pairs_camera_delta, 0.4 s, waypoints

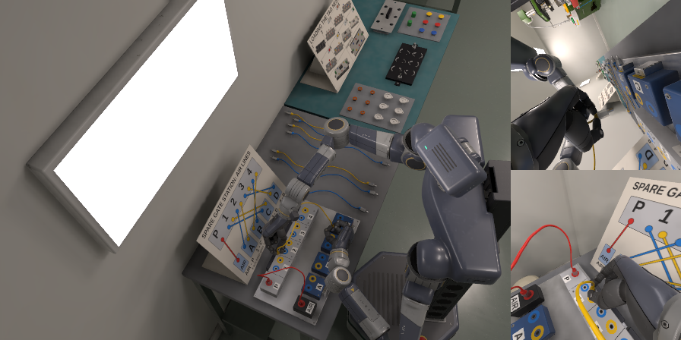R 79 286 1631, 23 90 37, -97 22 7, 0, tips 16 35 124, 16 57 125, 7 44 65, -10 42 59, -22 41 53. L 270 190 1643, -45 -55 70, -85 49 -16, 0, tips 17 -35 107, 19 -55 108, 7 -45 63, -10 -43 56, -22 -42 51. Base. Camera 1633, -11 -55 -83

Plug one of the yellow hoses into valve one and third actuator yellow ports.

R: position x=+4 y=+9 z=+13 rotation rx=-6.3 ry=-2.7 rz=+2.5 grip=-1 thumb thumb_x=+1 thumb_y=+5 thumb_z=-1 index index_x=+1 index_y=-5 index_z=-2 middle middle_x=+0 middle_y=+0 middle_z=+0 ring ring_x=+0 ring_y=+0 ring_z=+0 little little_x=+0 little_y=+0 little_z=-1 | L: position x=+2 y=+17 z=+27 rotation rx=-0.5 ry=+0.2 rz=-0.1 grip=+1 thumb thumb_x=+1 thumb_y=-8 thumb_z=-4 index index_x=+1 index_y=+6 index_z=-3 middle middle_x=+0 middle_y=+0 middle_z=+0 ring ring_x=+0 ring_y=+0 ring_z=+0 little little_x=+1 little_y=+1 little_z=+0 | base forward=+0 left=+0 turn_left=+0.0
